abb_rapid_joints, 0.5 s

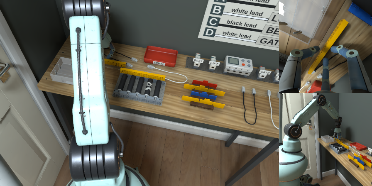R joints 2 33 87 1 49 17, 538 -12 839, 1 1 -100, 95 -32 0, 36, tips 0 -27 146, 22 13 146, -22 13 147. Torso joints 195. Base. Camera -276 -68 1612, 60 -10 -80, -12 -99 3
MoveAbsJ [1.5,33.0,86.8,1.3,49.3,16.5], vmax, fine, tool0;
g_MoveTo 35.8;
Set_thumb [0.0,-26.8,146.4];
Set_index [21.7,12.7,146.4];
Set_middle [-21.9,13.4,146.7];
Set_torso [194.6];
Set_base [0.0,0.0,0.0];

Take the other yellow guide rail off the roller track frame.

MoveAbsJ [8.0,24.5,93.7,2.6,51.2,9.4], vmax, fine, tool0;
g_MoveTo 36.1;
Set_thumb [0.0,-26.7,146.0];
Set_index [22.4,12.8,146.4];
Set_middle [-22.7,13.3,146.5];
Set_base [-0.2,0.0,0.0];
